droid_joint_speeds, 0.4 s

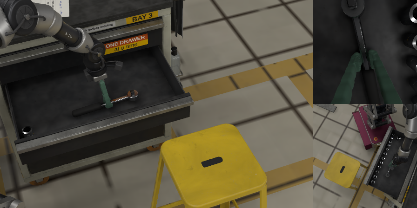R joints 2 78 -16 68 21 30 23, 674 -131 622, 8 -9 -99, -70 -71 1, 13. Torso joints 176. Camera -416 -872 1974, 62 31 -73, 42 -91 -2

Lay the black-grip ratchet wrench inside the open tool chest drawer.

[0.03, 0.04, 0.03, -0.06, 0.01, 0.05, -0.02, 1.00, 0.000]
